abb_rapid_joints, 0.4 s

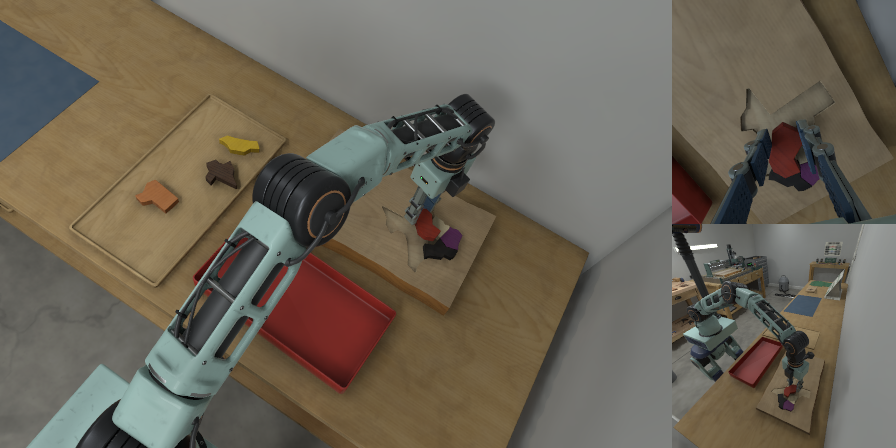R joints -2 60 -26 55 24 69 88, 683 -106 79, 1 0 -100, 95 -30 1, 37. Torso joints 381. Base. Camera 54 -160 1015, 46 16 -87, 53 -84 12
MoveAbsJ [-2.1,59.8,-25.7,54.7,23.7,69.4,87.6], vmax, fine, tool0;
g_MoveTo 36.9;
Set_torso [380.7];
Set_base [0.0,0.0,0.0];

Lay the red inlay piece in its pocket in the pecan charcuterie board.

MoveAbsJ [-1.9,61.0,-25.6,53.9,23.9,69.4,88.1], vmax, fine, tool0;
g_MoveTo 27.3;
Set_base [-0.1,0.0,0.0];
